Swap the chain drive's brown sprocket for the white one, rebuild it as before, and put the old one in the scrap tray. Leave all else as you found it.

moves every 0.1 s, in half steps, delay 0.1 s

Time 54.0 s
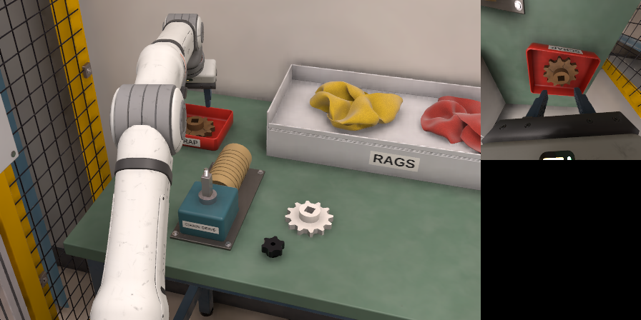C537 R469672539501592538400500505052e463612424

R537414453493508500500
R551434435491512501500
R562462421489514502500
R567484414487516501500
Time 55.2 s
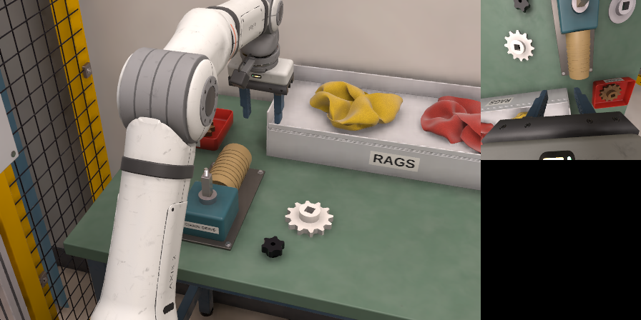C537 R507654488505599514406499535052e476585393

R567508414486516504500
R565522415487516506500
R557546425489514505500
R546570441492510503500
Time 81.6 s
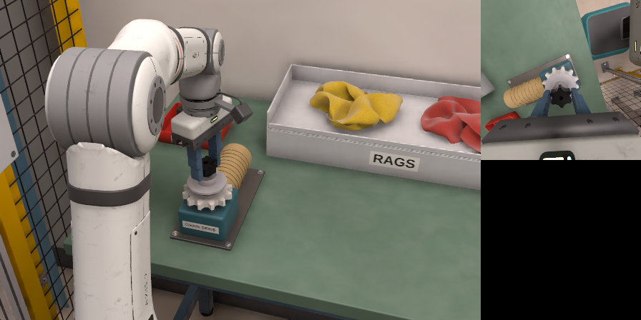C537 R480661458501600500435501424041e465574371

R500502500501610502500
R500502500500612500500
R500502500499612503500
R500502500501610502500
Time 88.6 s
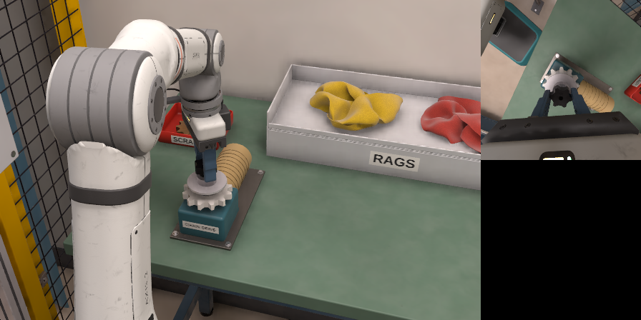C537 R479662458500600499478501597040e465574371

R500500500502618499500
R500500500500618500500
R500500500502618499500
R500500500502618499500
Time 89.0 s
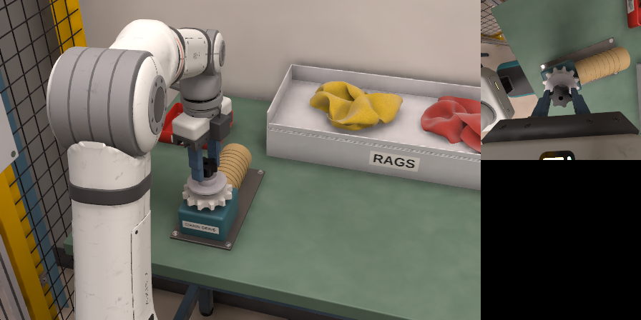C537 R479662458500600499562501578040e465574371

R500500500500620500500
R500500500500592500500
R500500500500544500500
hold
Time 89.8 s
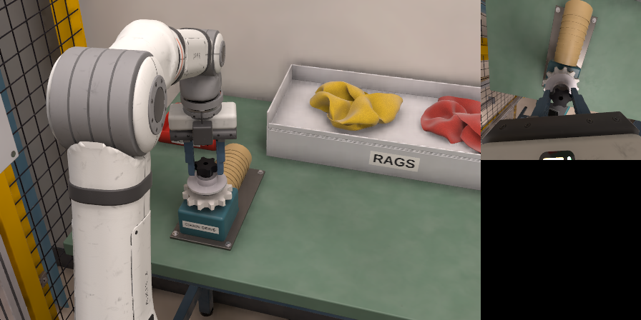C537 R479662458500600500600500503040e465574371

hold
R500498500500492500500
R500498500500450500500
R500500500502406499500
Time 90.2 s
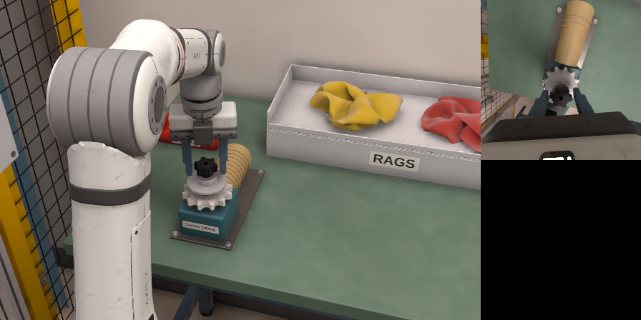C537 R479662458500600500599500510049e465574371

R500500500502386499500
R499500498500382500500
R500500500500382500500
R500500500500382500500
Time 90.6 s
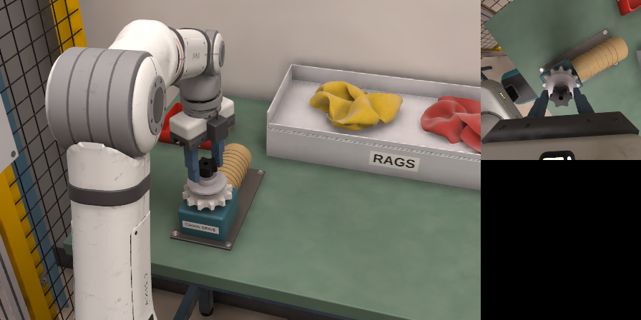C537 R479662458500600500558500582049e465574371

R502500499500382500500
R500500500500380500500
R500500500500380500500
R500498500500382500500
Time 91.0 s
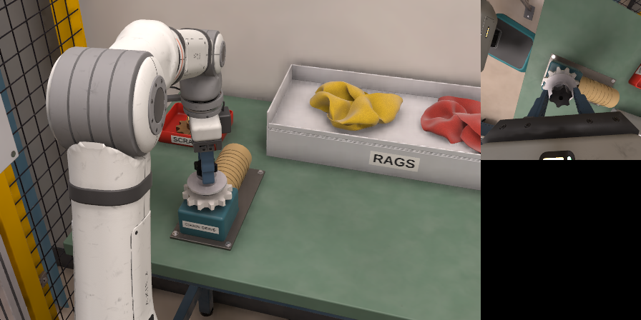C537 R479662458500600500472500596049e465574371

R500498500500382500500
R500500500502382499500
R500500500502382499500
R500500500499382498500
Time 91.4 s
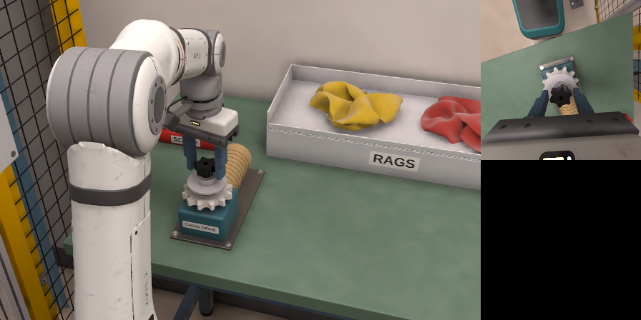C537 R480662458500600500404500527049e465574371

R500500500499382498500
R500500500500382500500
R501498497500382500500
R500500500500380500500
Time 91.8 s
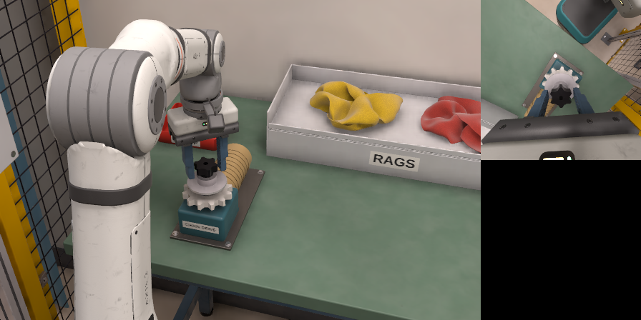C537 R480662458500600500413500452049e465574371

R500500500500380500500
R500500500500382500500
R500498500502382499500
R500500500502390499481
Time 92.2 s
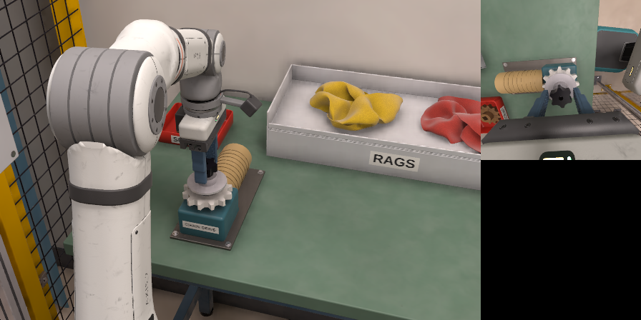C537 R480662458500600500484500401049e465574371

R500500500500432500500
R500500500500476500500
hold
R500500500500508500500
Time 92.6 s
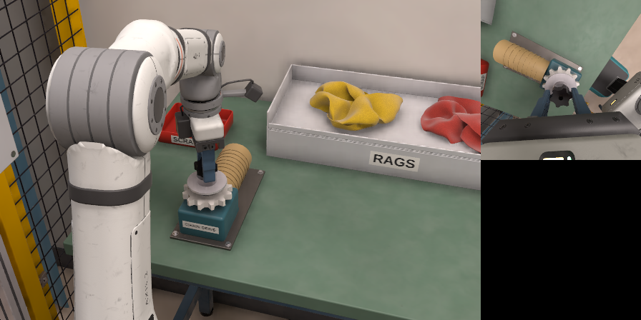C537 R480662458500600500526500403041e465574371

R500500500500550500500
R500500500500596500500
R500500500500616500500
R500500500500618500500
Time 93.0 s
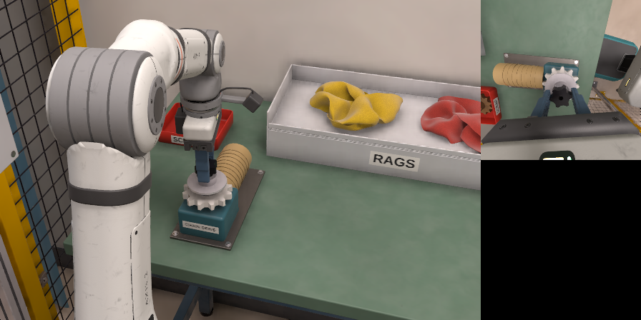C537 R480662458500600500478500403041e465574371

R500500500500618500500
R500500500500618500500
R500500500501618502500
R500500500501618502500
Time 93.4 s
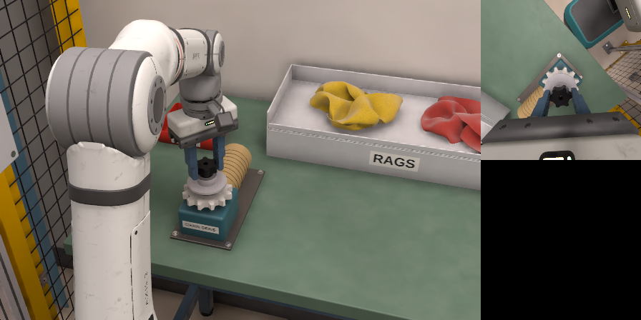C537 R480662458501600500410500456041e465574371

R500500500500618500500
R500500500500620500500
R500500500501620502500
R500500500501618502500
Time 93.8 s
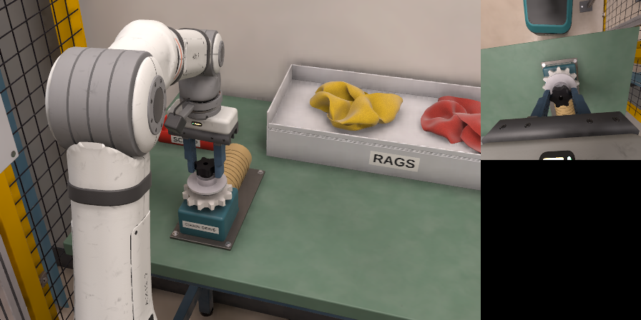C537 R479662458501600500415501553041e465574371

R500500500501618502500
R500500500501618502500
R500500500501620502500
R500500500501620502500
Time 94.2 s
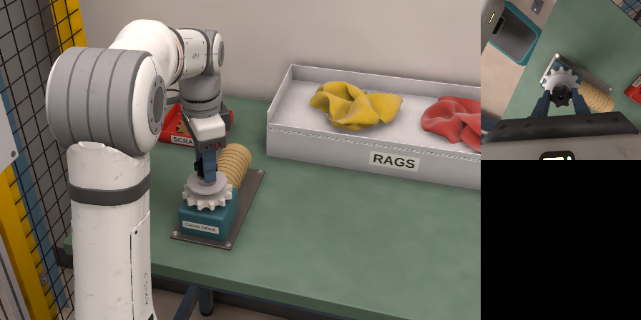C537 R479662458501600500477501597041e465574371

R500500500501618502500
R500500500501618502500
R500500500501618502500
R500500500500618500500
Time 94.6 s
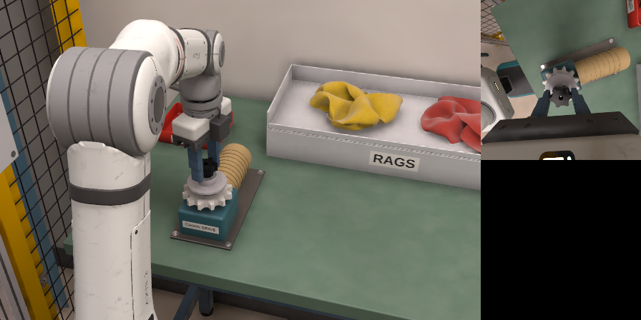C537 R479662458500600500562500578041e465574371

R500500500500620500500
R500500500500612500500
R500500500500568500500
R500500500500524500500
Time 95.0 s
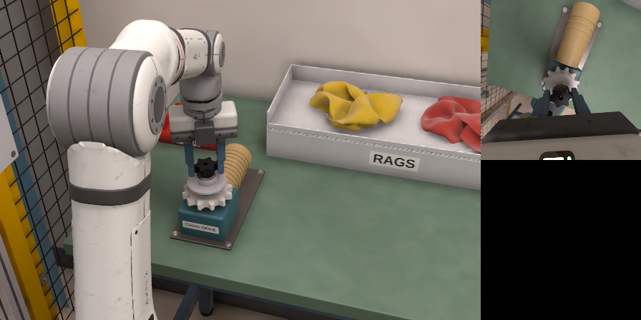C537 R479662458500600500600500507041e465574371

hold
hold
R500500500500500500510
R500500500500500500508
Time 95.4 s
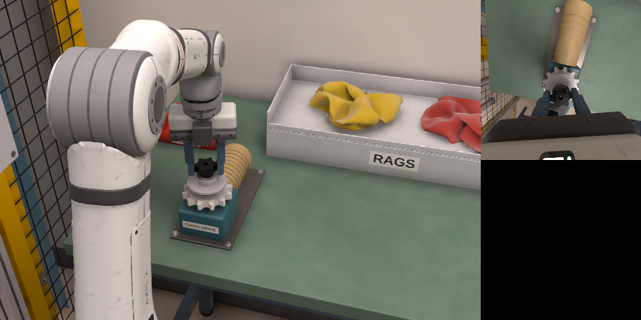C537 R479662458500600500600500503043e465574371

hold
hold
R500500500500492500500
R500500500500450500500
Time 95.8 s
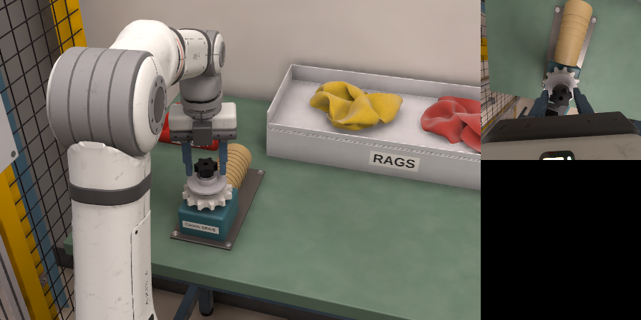C537 R479662458500600500600500503049e465574371

R500500500500406500500
R500498500500386500500
R500498500500382500500
R499500498500380500500
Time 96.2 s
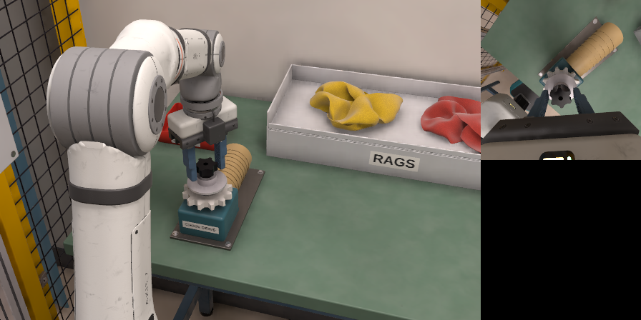C537 R479662458500600500567500574049e465574371

R499500498500380500500
R500500500500382500500
R502500499500382500500
R502500499500382500500
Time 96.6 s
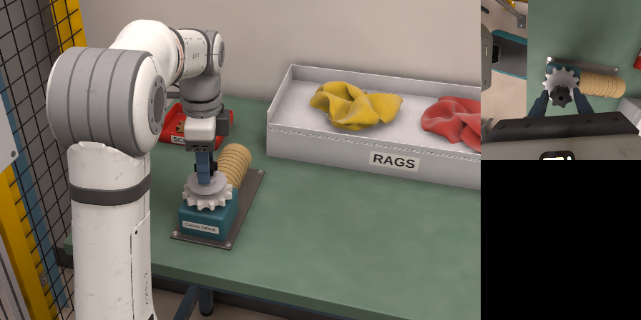C537 R479662458500600500483500599049e465574371

R500498500500382500500
R500500500500382500500
R500500500500382500500
R500500500500382500500
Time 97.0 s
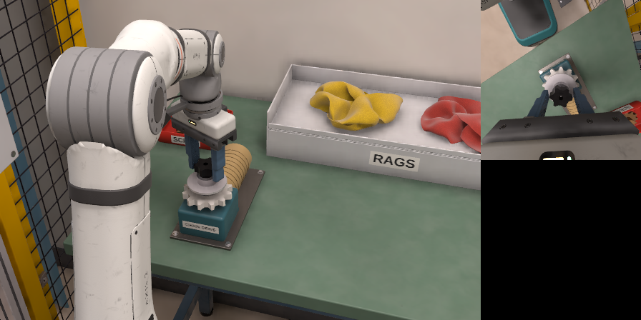C537 R480662458500600500412500548049e465574371

R500500500500380500500
R500500500500380500500
R500500500500382500500
R500500500500382500500
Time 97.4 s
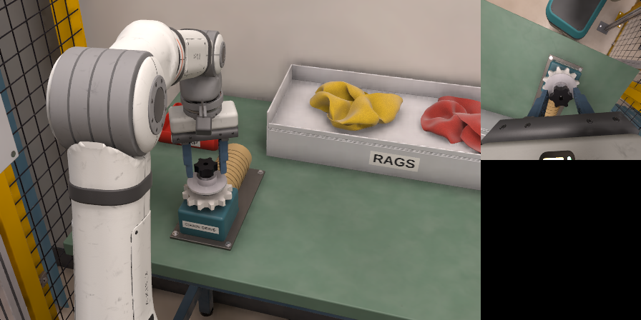C537 R480662458500600500404500472049e465574371

R500498500502382499500
R500498500502382499500
R499500498500382500500
R500500500500382500500
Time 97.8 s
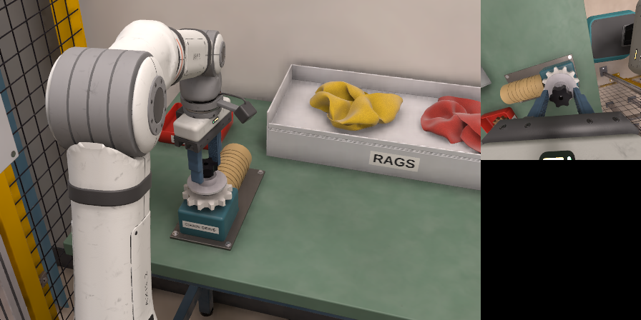C537 R480662458500600500462500408049e465574371

R500500500500390500481
R500500500502430499500
R500500500
R500498500500496500500
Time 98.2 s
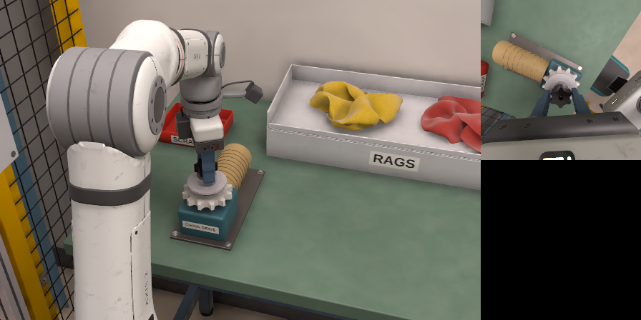C537 R479662458500600500525500403041e465574371

R500498500500508500500
R500498500500550500500
R500500500500596500500
R500500500500616500500
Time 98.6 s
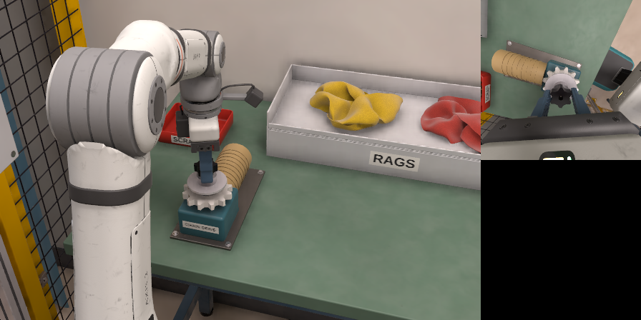C537 R479662458500600500489500401041e465574371

R500500500500618500500
R500500500498618501500
R500500500498618501500
R500500500498618501500
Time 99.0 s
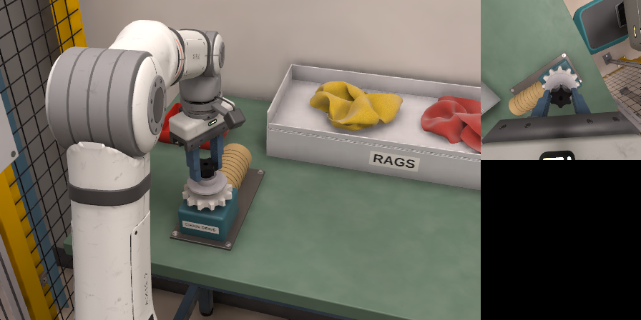C537 R479662458501600500415501447041e465574371

R500500500499618503500
R500500500501620502500
R500500500501620502500
R500500500501618502500
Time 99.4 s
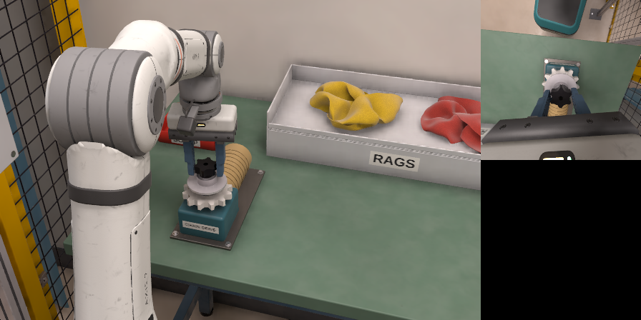C537 R479662458501600500403501522040e465574371

R500500500501618502500
R500500500501618502500
R500500500501618502500
R500500500501620502500
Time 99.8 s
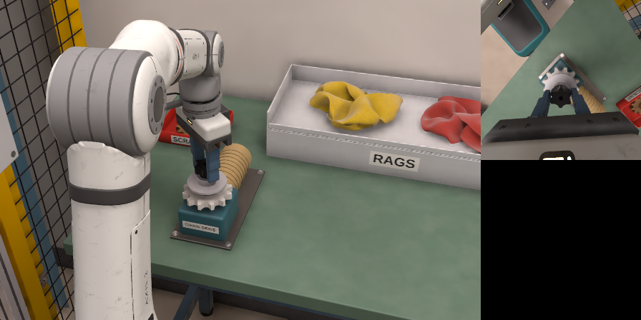C537 R479662458501600499456501590040e465574371

R500500500501620502500
R500500500501618502500
R500500500503618501500
R500500500503620501500
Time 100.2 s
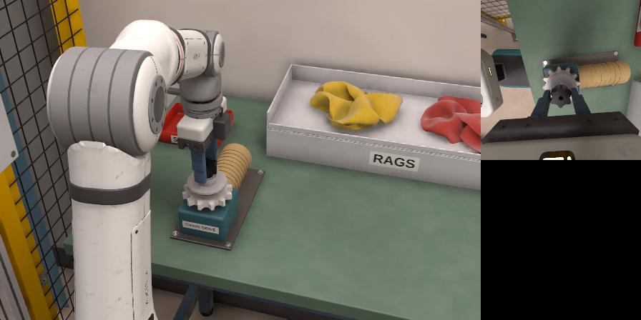C537 R479662458500600499553500585040e465574371

R500500500500620500500
R500500500500618500500
R500500500500610500500
R500500500500568500500
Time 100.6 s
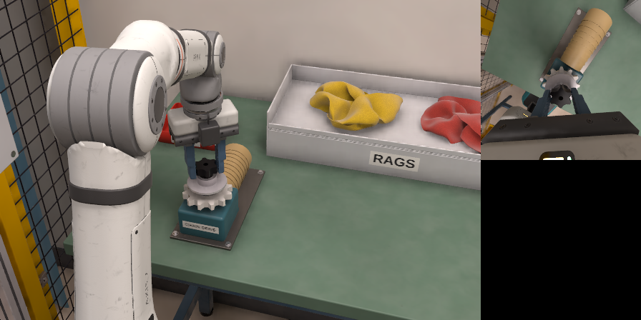C537 R479662458500600500597500523040e465574371

R500500500500524500500
hold
hold
R500500500500500500510
R500500500500500500508
